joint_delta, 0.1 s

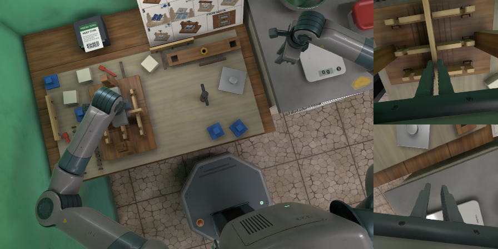R joints 62 47 -65 103 -108 98 -7, 594 -291 165, 0 -1 -100, 84 -54 0, 24. L joints 52 51 -61 103 67 -93 133, 573 332 111, 0 -1 -100, 100 -5 0, 9. Torso joints 876. Base. Camera 358 155 1199, 9 -3 -100, -30 -95 0

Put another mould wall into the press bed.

L498499494497496508500491 B500500500
